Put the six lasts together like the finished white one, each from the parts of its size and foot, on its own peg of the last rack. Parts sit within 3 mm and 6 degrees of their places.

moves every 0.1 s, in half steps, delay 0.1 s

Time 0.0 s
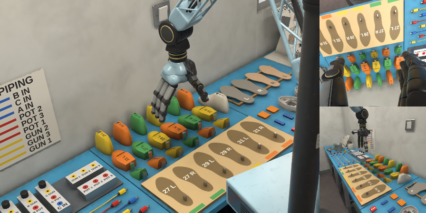C533 R497712577500600500410500457152t500408676i530590678m500590678r470590678e556563518

hold
R497500502t500503500i500497500m500497500r500497500
R491504504501498502500t500507500i500493500m500493500r500493500
R476508506503496501500t500510500i500490500m500490500r500490500
R460512512504492502500t500511500i500489500m500489500r500489500
R442520516504490502500t500509499i500490499m500490499r500490499
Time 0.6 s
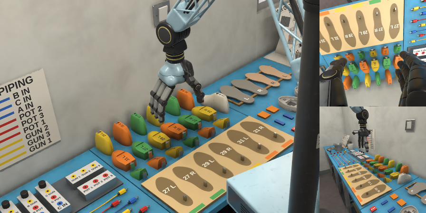C533 R493713579499600501411500455142t500416677i530581679m500581679r470581679e554564519

R430526521505488504500t500508499i500490499m500490499r500490499
R423530524508486505500t500506500i500490500m500490500r500490500
R419528526509486506500t500506500i500489500m500489500r500489500
R419526526509486506500t500507500i500488500m500488500r500488500
R418526525509486506500t500508500i500488500m500488500r500488500
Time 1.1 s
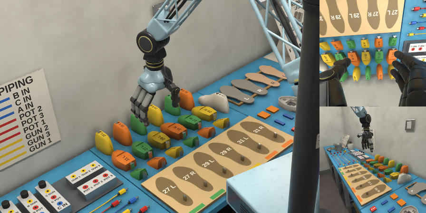C533 R473720585496600506417500444115t500426676i530565678m500565678r470565678e544572527

R426526522506486506500t500509499i500489500m500489500r500489500
R439522516505490504500t500509499i500489500m500489500r500489500
R460514512505492504500t500509500i500495500m500495500r500495500
R473506506t500510500i500495500m500495500r500495500
R485504503502498503500t500511500i500495500m500495500r500495500
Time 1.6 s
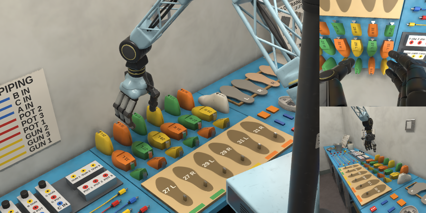C533 R457725590492599510423500436090t500438676i530551678m500551678r470551678e534580532

Rt500511500
Rt500499500i500499500m500499500r500499500
Rt500506500i500495500m500495500r500495500
Rt500501500i500499500m500499500r500499500
Rt500505500
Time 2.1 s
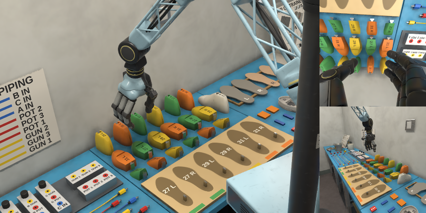C533 R456726590491599511423500436076t500447676i530546678m500546678r470546678e534581533

Rt500504500i500498500m500498500r500498500
R497500502t500501500i500498500m500498500r500498500
R488504503t500504500i500497500m500497500r500497500
R476510506t500502500i500499500m500499500r500499500
R463514510t500511498i500495499m500495499r500495499
R448520512t500501500i500499500m500499500r500499500
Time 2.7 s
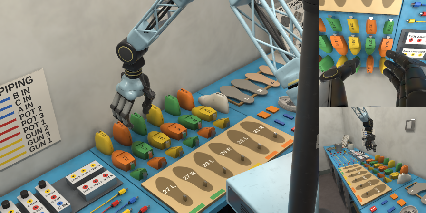C533 R453727591491599510423500436069t500451676i530543678m500543678r470543678e532583534

R434524516t500502500i500499500m500499500r500499500
R425528517i500501501m500501501r500501501
R421530518i500501500m500501500r500501500
R420534521
R420536521
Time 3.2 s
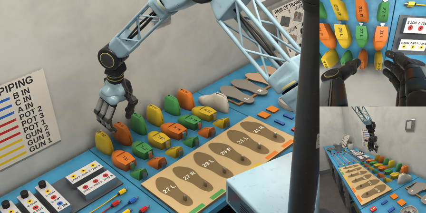C533 R436733595491599510423500436064t500455676i530542678m500542678r470542678e520595538

R437540520
R458542516
R479536511
R490528507
R495514503
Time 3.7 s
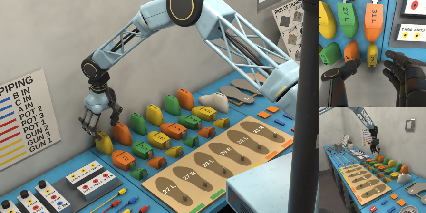C533 R421744600492599510423500436064t500455676i530542678m500542678r470542678e509611542

R500506500
hold
hold
hold
hold
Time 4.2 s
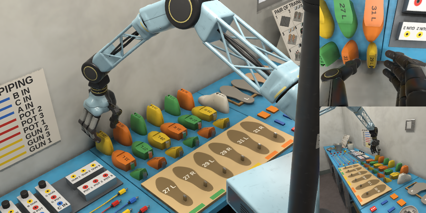C533 R421746600491599511423500436064t500455676i530542678m500542678r470542678e509612543

R500504500
R499510503
R499520506
R499528506
R498536504
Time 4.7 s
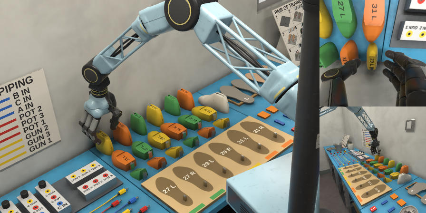C533 R421749601491599510423500436064t500455676i530542678m500542678r470542678e508614543

R498540504
R499536506
R500530507
R500522504
R499514503
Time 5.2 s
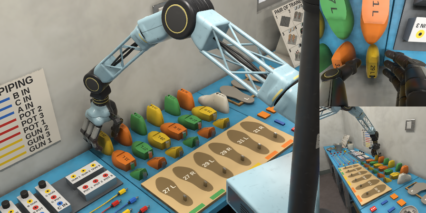C533 R420758602491599510423500436064t500455676i530542678m500542678r470542678e506621545

hold
R500502500
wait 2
Rt500502500i500498500m500498500r500498500
Rt500505500i500495500m500495500r500495500
Rt500508500i500492500m500492500r500492500
Rt500511500i500489500m500489500r500489500
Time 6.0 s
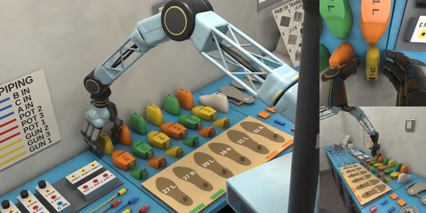C533 R420760602491599511423500436062t500456676i530541678m500541678r470541678e505622546

Rt500512500i500488500m500488500r500488500
Rt500502500i500499500m500499500r500499500
Rt500510498i500495499m500495499r500495499
Rt500502500i500498500m500498500r500498500
Rt500502500i500499500m500499500r500499500
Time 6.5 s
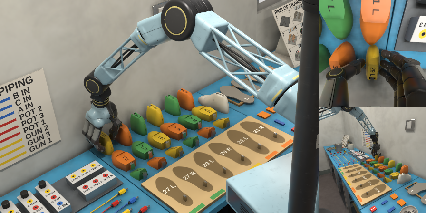C533 R420760602491599511423500436041t500467676i530531678m500531678r470531678e505622546

Rt500507498i500497499m500496499r500496499
Rt500516495i500493498m500492498r500492498
Rt500521492i500489497m500489497r500489497
Rt500519493i500492498m500489497
Rt500517494i500493499m500486497r500488497
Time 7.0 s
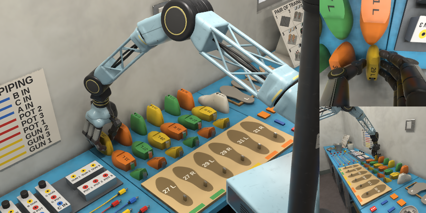C533 R420760602491599511423500436033t500473674i530524676m500529678r470528677e505622546

Rt500516495i500495499m500487497
Rt500515495m500488497r500489497
Rt500514496i500496499m500489497r500490498
Rt500513496i500497499r500492498
Rt500512497m500490498
Rt500511497i500498500m500491498
Rt500510497r500493499
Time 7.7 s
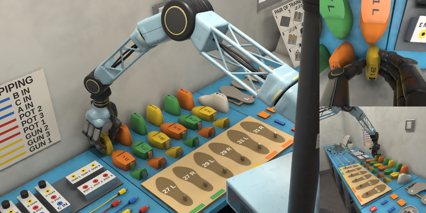C533 R420760602491599510423500436033t500472675i530523677m500529678r470528678e505622546

Rt500510497i500499500m500492498r500494499
Rt500509498
Rt500510497r500493498
Rt500518494i500494498m500488497r500489497
Rt500520493i500493498m500487497r500488497
Rt500521492i500492497m500485496r500487496
Ri500492498
R501494502
R501484502
R502468499
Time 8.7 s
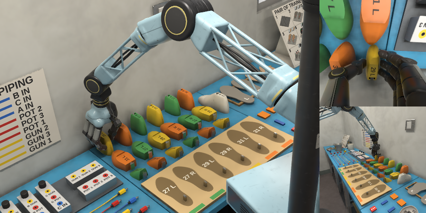C533 R420759602491599510423500436032t500473675i530523677m500528678r470527678e505622546

R501454497
R502436496
R508430495
R535436484
R564454473
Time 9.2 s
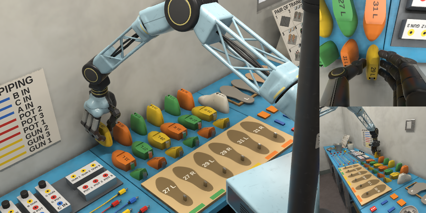C533 R421746602491599511423500436032t500473675i530522677m500528678r470527678e509613543

R585474466
R593490466
R593500463
R593502463
R593502463
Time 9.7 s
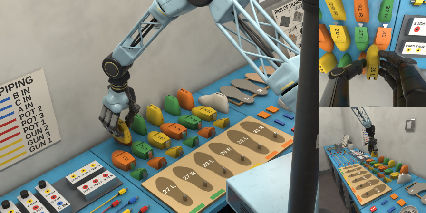C533 R442740593490599511423500436032t500473675i530522677m500528678r470527678e522595539

R594500465
R596498464
R596498464
R593500463
R590502463
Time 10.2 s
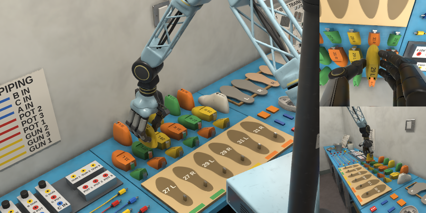C533 R467741583490599511423500436032t500473675i530522677m500528678r470527678e534582534

R588502462
R588500462
R590500463
R593498463
R595498462
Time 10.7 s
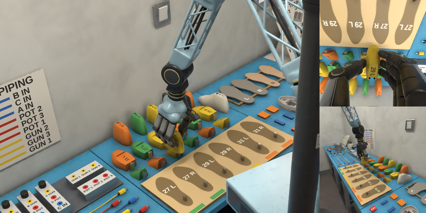C533 R491741573490599511423500436032t500473675i530522677m500528678r470527678e544573529

R596500461499500498500
R596502461
R593504463
R579512463
R561516462
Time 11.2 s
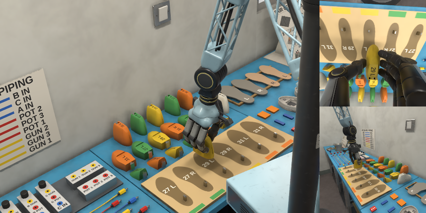C533 R517742563490599511423500436032t500473675i530522677m500528678r470527678e555566524

R544520464
R533522469
R519518478
R511512488
R506504494
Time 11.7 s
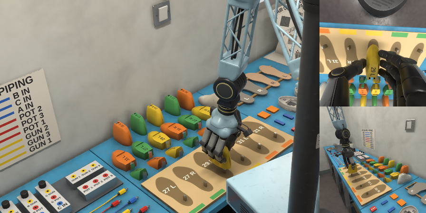C533 R528747554490599511423500436032t500473675i530522677m500528678r470527678e553567524

hold
hold
hold
R500502500500498500500
R500506500500496500500
R498508501500496500500
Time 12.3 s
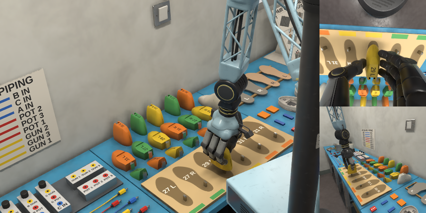C533 R529748554491599511424500435032t500473675i530522677m500528678r470527678e552567524

R498506501499496503500
R500506500499496503500
R503504501
R500502500500498500500
R500500500t500520493i500492497
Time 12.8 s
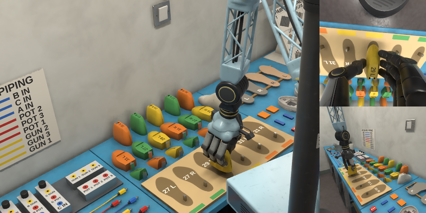C533 R529750554489599510426499433032t500473675i530522677m500528678r470527678e552569527

R502502499
R500506500
R500508500
R500510500
R500514500
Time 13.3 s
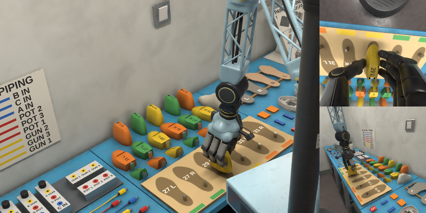C533 R529751554489599510426499432032t500473675i530522676m500528678r470527678e552569527

R502516499
R502516499t500521492m500487496
hold
hold
R502510499
R502504499
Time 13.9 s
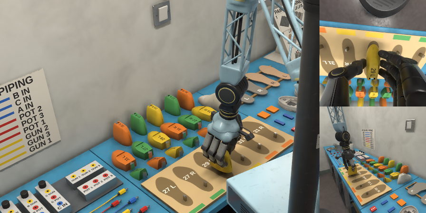C533 R528751554489599510426499432032t500473675i530522676m500528677r470527678e551570528

R502498499
R499494498
R500494500
hold
hold
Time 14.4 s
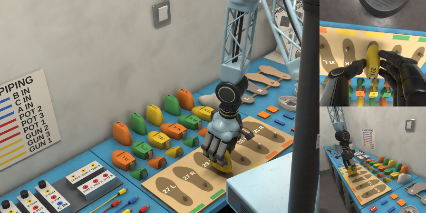C533 R529750554489599510426499432032t500473675i530523676m500528678r470527678e553569527

R500498500
hold
R502500499
R503500498501500502500
R504500495
R504500495
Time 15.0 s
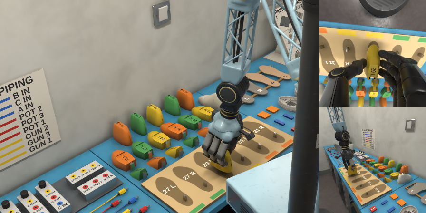C533 R529750554489599510426499433032t500473675i530523676m500528678r470527678e553569527

R502502499501500502500
hold
R500502500
R500504500
R500506500
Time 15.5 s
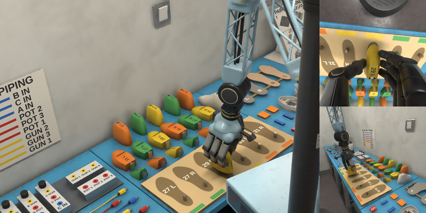C533 R529751553488599511426498432032t500473675i530523676m500528678r470527678e552569527

R501504502
R500504500
R500506500
hold
hold
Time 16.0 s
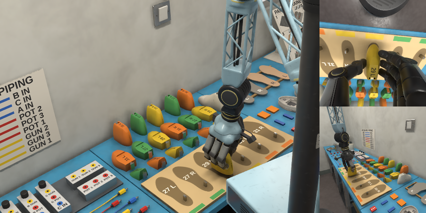C533 R529753553488599511426498433032t500473675i530523676m500528678r470527678e550570528

hold
R500504500
R500510500
R501510502
R501510502
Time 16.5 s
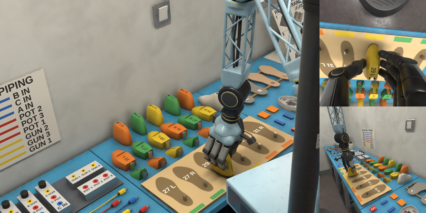C533 R529754553488599510426498432032t500473675i530523676m500528678r470527678e549571529

R500510500
R500510500
R500510500
R498508501
hold
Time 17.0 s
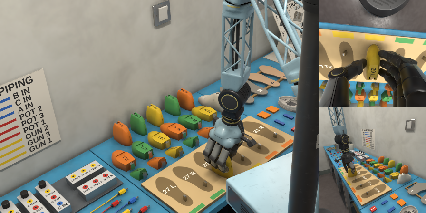C533 R529756553488599511426498432032t500473675i530523676m500528678r470527678e546573531

hold
R498510501
R498512501
R500514500
R500516500
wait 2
R500514500t500511497i500496500m500493499r500494499
R500510500t500500501i500499500m500499500r500499500
R499506498t500499500i500501500m500501500r500501500
R499504498
R500504500t500500499i500501500m500501500r500501500
R500502500t500500499i500502500m500501500r500501500
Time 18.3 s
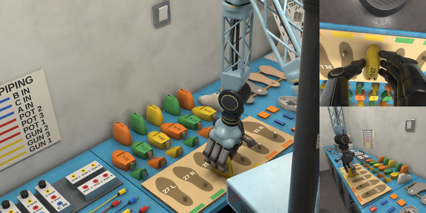C533 R529756553488599511426498433036t500471675i530523676m500530678r470528678e546574530

Rt500496500i500506500m500505500r500505500
Rt500490501i500514501m500510500r500510500
Rt500484501i500516501m500512500r500512500
Ri500513501r500510500
Rt500492500m500504500
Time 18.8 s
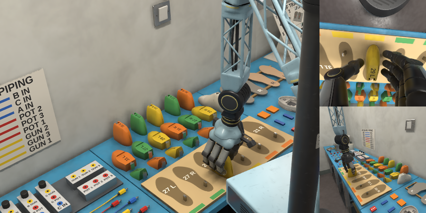C533 R529757553488599511426498432056t500461675i530537677m500540678r470539678e545574531

Rt500497500i500503501
R500498500
R500490500
R500480500
R502464499
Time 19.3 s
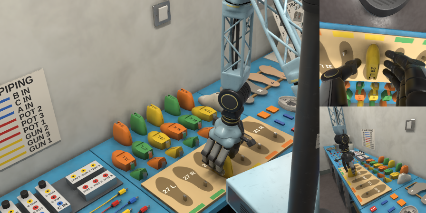C533 R529755553488599511426498432063t500456675i530542678m500542678r470542678e546573530

R498448501
R486434511
R468434523
R444454539499500498500e532488491
R426480551
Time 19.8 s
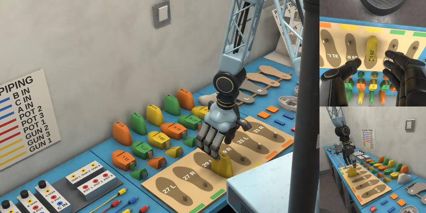C533 R525740556488599511426499433063t500456675i530542678m500542678r470542678e560564522

R413498557497502499500
R412502559
R414500558
R412500555e456528524
R413498557
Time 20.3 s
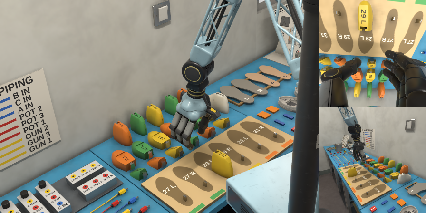C533 R502739572489599510425498433063t500456675i530542678m500542678r470542678e556569529

R412496559503502501500
R412498559
R408500557
R409502554500500500500
R412502555
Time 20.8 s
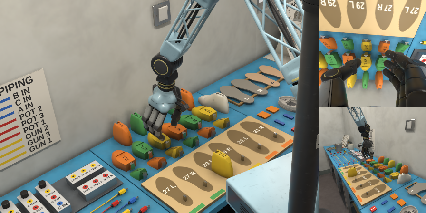C533 R478739587490599510425499434063t500456675i530542678m500542678r470542678e544579536

R413502554502502499500
R413500554
R412500555
R414500558
R417502556
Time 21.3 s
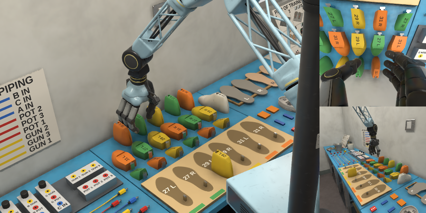C533 R454739602491599510424500435063t500456675i530542678m500542678r470542678e532592544

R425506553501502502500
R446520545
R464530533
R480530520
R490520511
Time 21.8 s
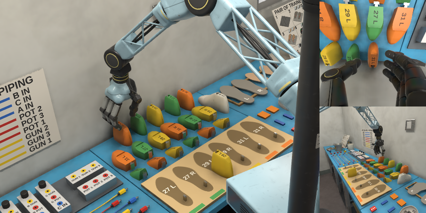C533 R439744614491599510424500435063t500456675i530542678m500542678r470542678e522608551

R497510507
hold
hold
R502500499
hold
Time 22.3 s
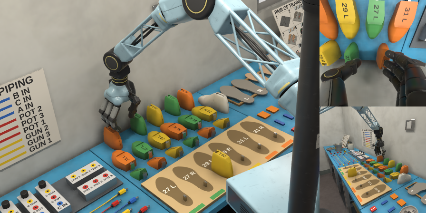C533 R438746615491599510424500435063t500456675i530542678m500542678r470542678e521611552

Rt500498500i500502500m500502500r500501500
R495500496500502500500t500495500i500505500m500505500r500505500
R487500492t500492500i500509500m500509500r500508500
R475500483500504500500t500489500i500511500m500511500r500511500
R463500476500506500500
R455498472502506499500
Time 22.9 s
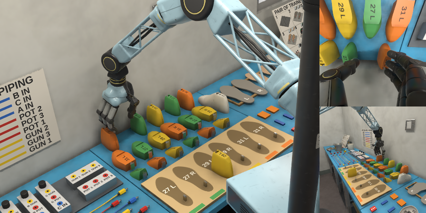C533 R436746614491599511422500437077t500449675i530550678m500550678r470549678e519611551

R457498473502506499500
R467498479500506500500
R480500487
hold
hold
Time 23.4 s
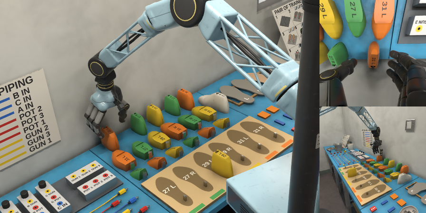C533 R426746607492599511419500441087t500444675i530554678m500554678r470554678e512613546

hold
R500506500
R498516501500502500500
R496530505
R494542506500502500500
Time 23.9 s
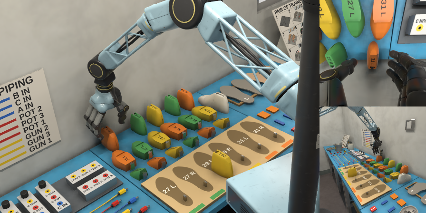C533 R425748608492599511419500442087t500444675i530554678m500554678r470554678e511614546

R496550505500502500500
R496546505
R498534501
R498520501501502502500
R500508500
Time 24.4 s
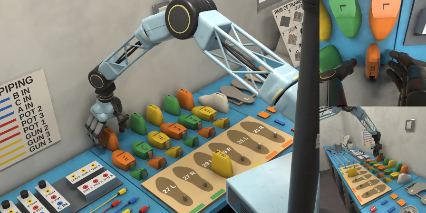C533 R424759609492599511418500443087t500444675i530554678m500554678r470554678e508622549

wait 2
R500500500
hold
Rt500504500i500497500m500496500r500496500
Rt500508500i500493500m500493500r500493500
Rt500511500i500490500m500489500r500490500
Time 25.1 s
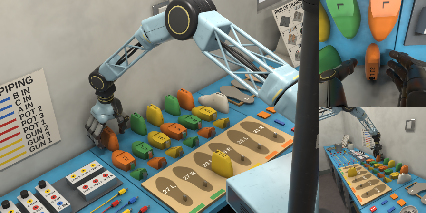C533 R424760609492599512418500443085t500445675i530553678m500553678r470553678e508623549

Rt500512500i500488500m500488500r500488500
Rt500512500i500488500m500488500r500488500
Rt500512500i500488500m500488500r500488500
Rt500511500i500488500m500488500r500488500
Rt500511500i500488500m500489500r500488500
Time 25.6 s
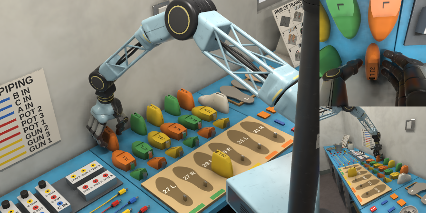C533 R424759609492599512418500443052t500461676i530537678m500536678r470536678e508623549

Rt500511500i500488500m500489500r500488500
Rt500511500i500495500m500495500r500495500
Rt500499500i500494500m500502500r500501500
Rt500505498i500498499m500497499r500497499
Rt500513496i500494498m500491498r500491498
Rt500522492i500490496m500487496r500486496
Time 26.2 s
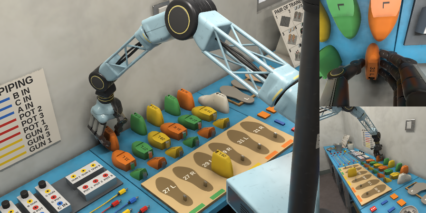C533 R424759609492599512418500443038t500468676i530525678m500529678r470528678e508623549

Rt500523492i500490497m500487497
Rt500524492i500489497m500487496r500487496
Rt500523492
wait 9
R503492501
R503482501
R502466499
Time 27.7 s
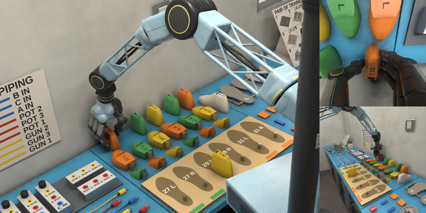C533 R425759609492599512418500443035t500469675i530524678m500528678r470527678e508623549

R503454498500498500500
R503436498
R509426496
R535432492499498498500
R564448489
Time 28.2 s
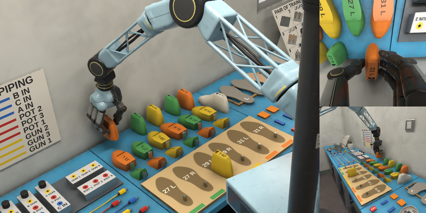C533 R426744608491599512418500442035t500469675i530524678m500528678r470527678e512613546

R588470488500498500500
R599486483500498500500
R604498485499498498500
R606498486497498499500
R606500486497498499500
